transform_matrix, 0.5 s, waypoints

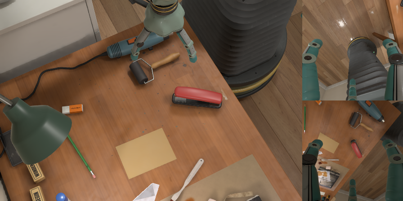R 369 -506 292, 0 0 -100, 0 100 0, 142, tips 0 -82 147, 71 41 147, -71 41 147. L 449 -60 270, 0 0 -100, 0 -100 0, 142, tips 0 82 147, 71 -41 147, -71 -41 147. Camera 893 -768 1215, -39 16 -91, 44 90 -3
right matrix: -1.000 0.002 0.000 0.369 0.002 1.000 0.001 -0.506 0.000 0.001 -1.000 0.292; gripper: 0.142; thumb: 0.000 -0.082 0.147; index: 0.071 0.041 0.147; middle: -0.071 0.041 0.147
left matrix: 1.000 0.000 -0.001 0.449 0.000 -1.000 0.001 -0.060 -0.001 -0.001 -1.000 0.270; gripper: 0.142; thumb: 0.000 0.082 0.147; index: 0.071 -0.041 0.147; middle: -0.071 -0.041 0.147

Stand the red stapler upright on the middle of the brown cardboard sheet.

right matrix: -0.992 -0.128 -0.023 0.382 -0.127 0.992 -0.015 -0.490 0.025 -0.012 -1.000 0.268; gripper: 0.121; thumb: 0.000 -0.068 0.147; index: 0.059 0.033 0.147; middle: -0.059 0.033 0.147
left matrix: 1.000 0.000 -0.001 0.448 0.000 -1.000 0.001 -0.059 -0.001 -0.001 -1.000 0.269
